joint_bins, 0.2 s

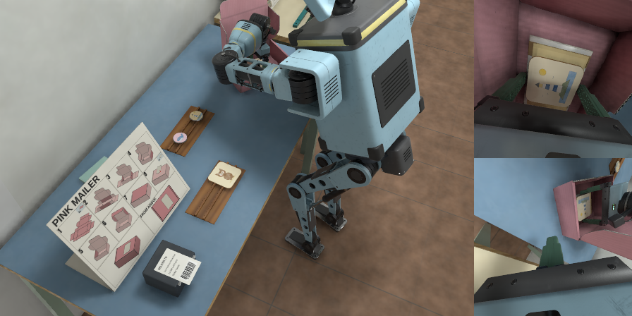R joints 117 85 -103 128 -76 48 -126, 401 -272 924, 21 58 -79, 27 74 62, 0. L joints 98 5 -86 84 -108 90 -31, 475 -40 834, 0 0 -100, -95 32 0, 102. Torso joints 415. Base. Camera -465 1170 2041, 42 -48 -77, -75 -66 0

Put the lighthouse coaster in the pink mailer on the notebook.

128 128 128 128 128 128 128 1 128 128 128 128 128 128 128 249 128 128 128 128
